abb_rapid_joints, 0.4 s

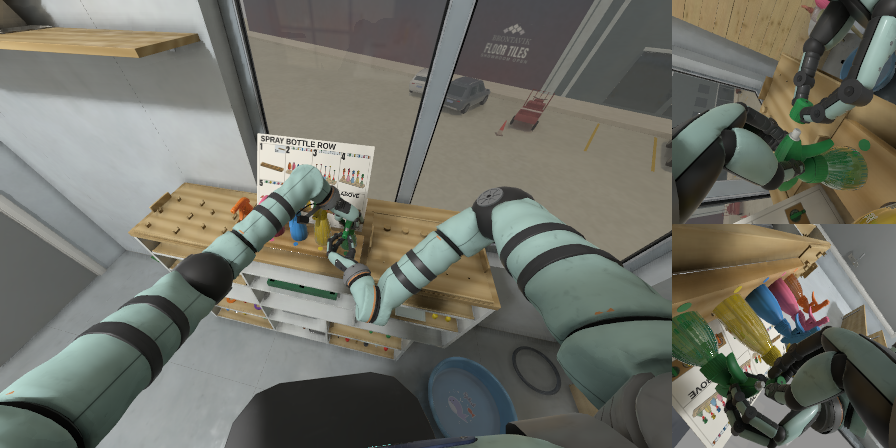R joints 78 33 -119 113 6 -109 70, 478 -76 157, 94 -33 0, 33 94 -9, 6, tips 12 29 104, 20 45 105, 5 51 105. L joints 62 5 -35 56 93 -83 -53, 536 -96 146, 31 -12 -94, 36 93 0, 11, tips 14 -27 104, 18 -50 105, 4 -52 104. Torso joints 343. Base. Head -6 45. Camera 94 -9 633, 68 -7 -73, -10 -99 0
T_ROB_R: MoveAbsJ [78.3,33.2,-118.7,112.9,5.7,-109.4,70.5], vmax, fine, tool0;
T_ROB_R: g_MoveTo 6.4;
T_ROB_R: Set_thumb [12.4,29.0,104.1];
T_ROB_R: Set_index [19.7,44.9,104.7];
T_ROB_R: Set_middle [4.9,51.1,105.3];
T_ROB_L: MoveAbsJ [62.4,5.0,-35.1,55.7,92.8,-83.0,-53.4], vmax, fine, tool0;
T_ROB_L: g_MoveTo 11.3;
T_ROB_L: Set_thumb [13.6,-27.1,103.5];
T_ROB_L: Set_index [18.2,-50.1,104.7];
T_ROB_L: Set_middle [4.3,-51.9,104.5];
Set_torso [343.2];
Set_base [0.0,0.0,0.0];
Set_head [-6.0,44.9];

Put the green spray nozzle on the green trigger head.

T_ROB_R: MoveAbsJ [78.6,33.1,-120.0,110.9,3.7,-106.9,71.4], vmax, fine, tool0;
T_ROB_R: g_MoveTo 0.0;
T_ROB_R: Set_thumb [12.6,40.9,100.1];
T_ROB_R: Set_index [19.3,41.3,103.1];
T_ROB_R: Set_middle [4.9,42.1,101.3];
T_ROB_L: g_MoveTo 0.0;
T_ROB_L: Set_thumb [18.8,-61.0,84.6];
T_ROB_L: Set_index [16.9,-26.4,92.6];
T_ROB_L: Set_middle [3.7,-40.5,99.3];
Set_head [-6.1,44.9];
